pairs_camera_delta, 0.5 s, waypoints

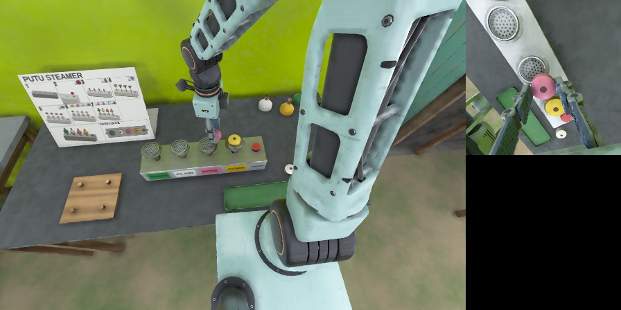R -63 -79 647, 1 49 87, 15 -86 49, 44. Base. Head -4 60. Camera 1530, 0 -50 -87

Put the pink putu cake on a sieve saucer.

position x=-30 y=+22 z=+12 rotation rx=-0.2 ry=-0.4 rz=+0.2 grip=-3 | base forward=+0 left=+0 turn_left=+0.0
